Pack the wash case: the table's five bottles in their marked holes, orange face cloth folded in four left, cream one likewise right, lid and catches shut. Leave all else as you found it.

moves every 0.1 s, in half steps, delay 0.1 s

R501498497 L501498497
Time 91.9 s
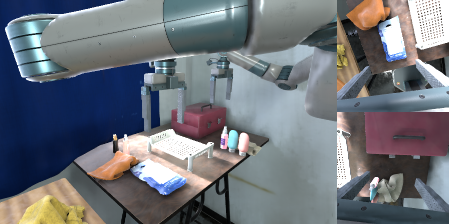C516 R570562523500600500578500563128e645526496 L496559410500600500578500563128e448499340

R503502501503500501500
R504510505504498505500e518498501
R509522509510496508500e538496501
R511534515514496511500e555492501 L502498499
R513544520516494517500e565500497
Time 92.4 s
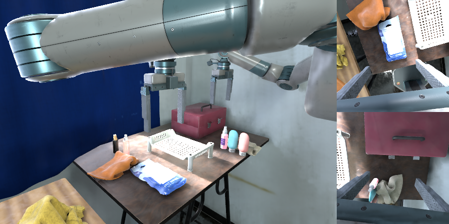C516 R571564524498600502577500564128e647526496 L496559409500600500578500563128e448499340

R515548524519494518500e570510490
R500498500500500500500
hold
hold
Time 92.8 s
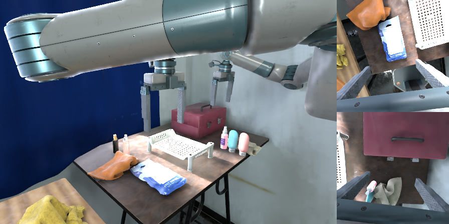C516 R571566525496600505577500564128e651526496 L496559409500600500578500563128e448499340

hold
hold
B501501501
B505505509
B512514524
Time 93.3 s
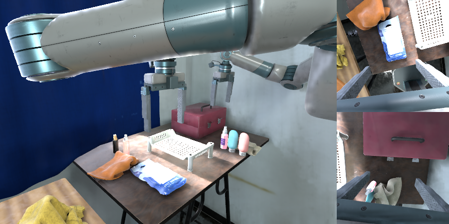C516 R571566525496600505576500565128e650526496 L496559410500600500578500563128e448499340

B519525541
B526535554
B530541564
B532543568
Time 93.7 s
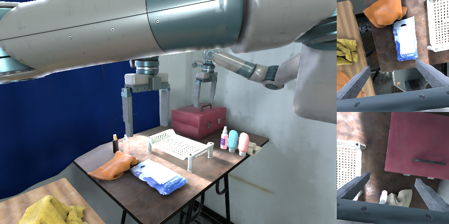C516 R547566522495600505571501571128e622526499 L483558400499600499572501569128e438499322

B531542567
B529538562
B524531552
B517522537
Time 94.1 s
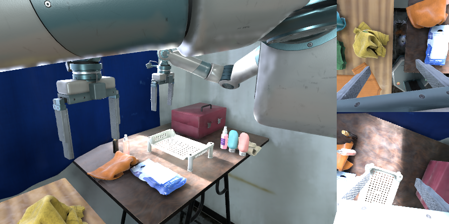C516 R485566500495600504554499584128e570526497 L448559368500600500555500583128e424499287

B509511520
hold
hold
hold
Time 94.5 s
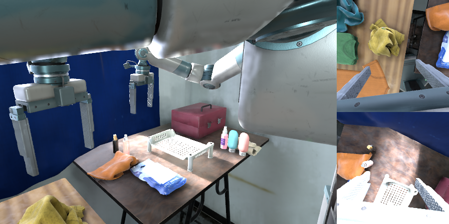C516 R466566491495600504547499588128e552526494 L440559355501600500549499587128e421499274

hold
hold
hold
hold
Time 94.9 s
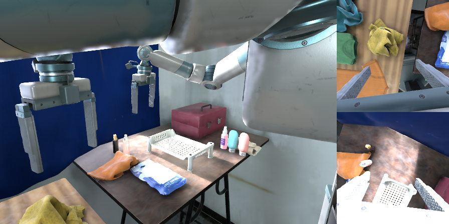C516 R467566492494600503547500588128e552526494 L440559357500600500549500587128e422499274

hold
hold
hold
hold
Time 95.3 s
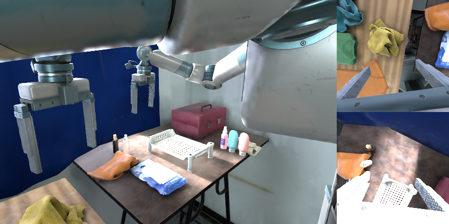C516 R468566492494600503547500588128e552526494 L440559357500600500549500587128e422499274

R504498498
R515498504501502502500e516488511
R532498512e537476523
R554498522503504503500e565460537
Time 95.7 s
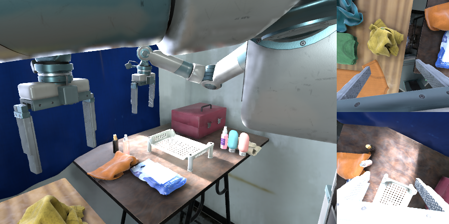C516 R468566492494600504548500588128e553526494 L440559356500600500549500587128e422499274

R573498526504506505500e584462537
R589498532503508507500e602470533
R597498535503508507500
R600498538503508507500
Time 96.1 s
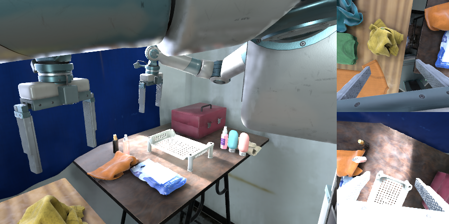C516 R478566496492599506550499586128e566520500 L440559357500600500549500587128e422499274

R601498540504508505500
R601498540504508505500
R601500540504508505500
R601500540505508506500
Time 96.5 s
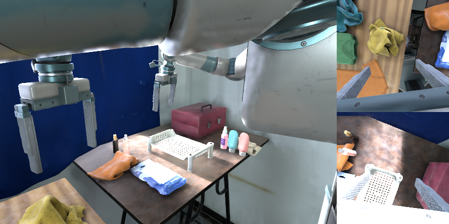C516 R494566503489599509554499584128e585516503 L440559357500600500549500587128e422499274

R603500539505508506500
R601500540505508506500
R600498538503508507500
R599498541505508506500
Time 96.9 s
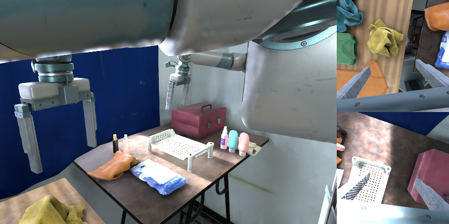C516 R510567509485598512558499581128e605508503 L440559357500600500549500587128e422499274

R599496541505508506500
R601498540505508506500
R601496540505508506500
R603496539505508506500
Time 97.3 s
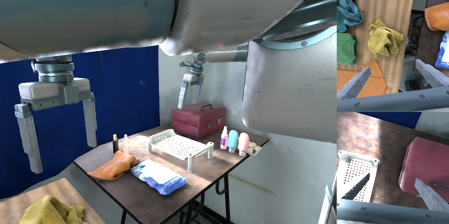C516 R526567517482597516562499579128e623493501 L440559357500600500549500587128e422499274

R600496538505508506500
R601496540505508506500
R600498538503508507500
R603500539505508506500
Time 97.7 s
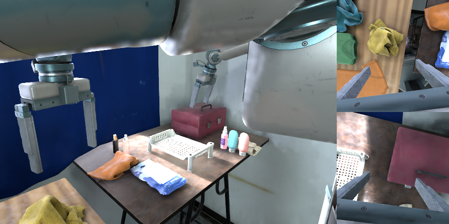C516 R543567523479596519565499576128e635473495 L440559357500600500549500587128e422499274

R600504538505508506500
R597518535505508506500
R592536533506506508500
R582558527508504507500
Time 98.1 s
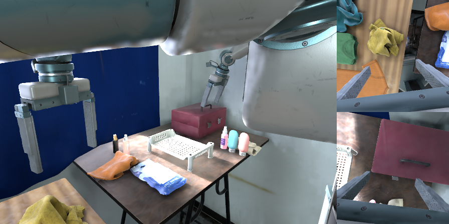C516 R559568530476595522569500573128e641458489 L440559357500600500549500587128e421499274

R571572521508502507500
R559574513508502507500
R546570510507502506500
R536556506507500506500
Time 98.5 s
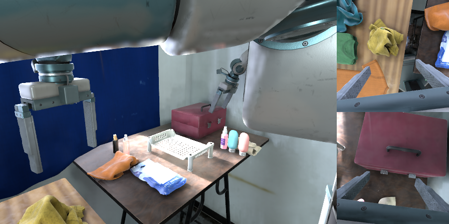C516 R571579534472592526570500571128e643457488 L440559357500600500549500587128e422499274

R526542504
R516524502
hold
hold
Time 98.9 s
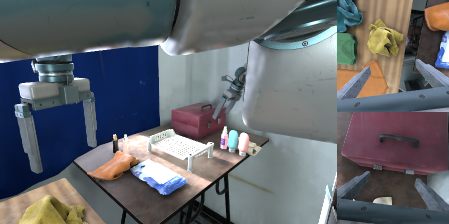C516 R575587536470591529570500571128e643461488 L440559357500600500549500587128e422499274

hold
R501498497
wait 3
R502496495
hold
hold
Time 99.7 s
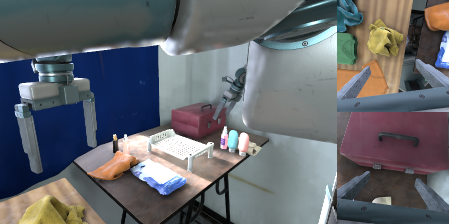C516 R576588536470591529570500571128e643461488 L440559357500600500549500587128e421499274

hold
hold
R499498498499500498497
R498498501495500494490
R495500504491500489493
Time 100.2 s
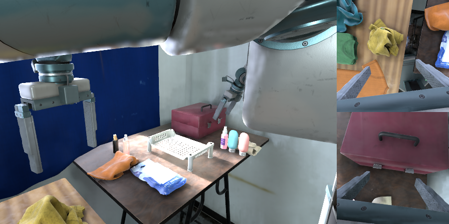C516 R576588535470591529570500571127e643461488 L440559357500600500549500587128e421499274

R494500505487500486495
R490502507484500483500
R490502507481500482491
R490502507480500480500
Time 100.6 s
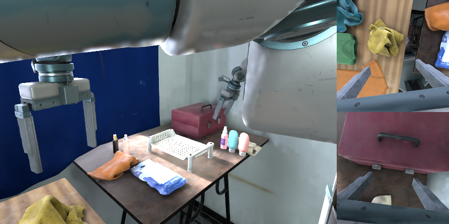C516 R575588537477594523570499571113e640461491 L440559357500600500549500587128e421499274

R489502505480500480496
R489506505480500480500
R489512505480500480500
R492516506481500482500
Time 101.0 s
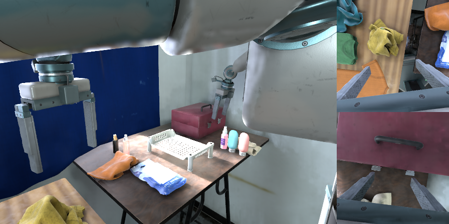C516 R573589538488598512570500571102e637468494 L440559357500600500549500587128e422499274

R494520505484500483500
R495518502487500486500
R496512500491500491503
R497506499495500494500
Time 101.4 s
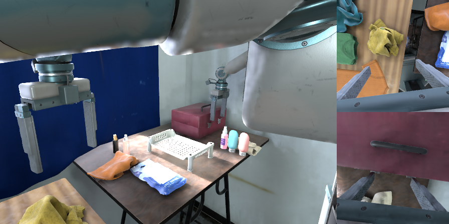C516 R572593540497600502570500571102e633479497 L440559357500600500549500587128e421499274

R499500498498500496495
hold
hold
R501498497
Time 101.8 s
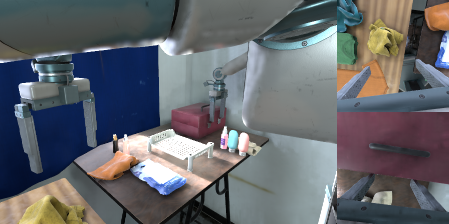C516 R571593540500600500570500571100e632482497 L440559357500600500549500587128e422499274

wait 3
R501500497
R502502499
R504506498
R504510498
R501512497
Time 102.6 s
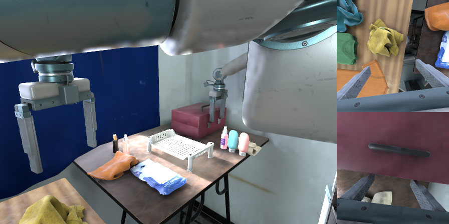C516 R571594540500600500570500571100e632483498 L440559357500600500549500587128e422499274

R501512497
R501512497
R501498497
hold
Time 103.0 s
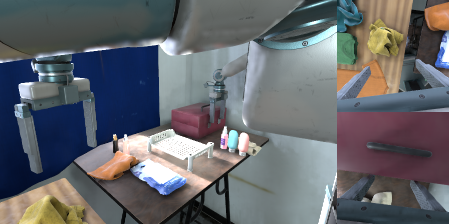C516 R572596540500600500570500571100e632484498 L440559357500600500549500587128e422499274

hold
hold
hold
hold
hold
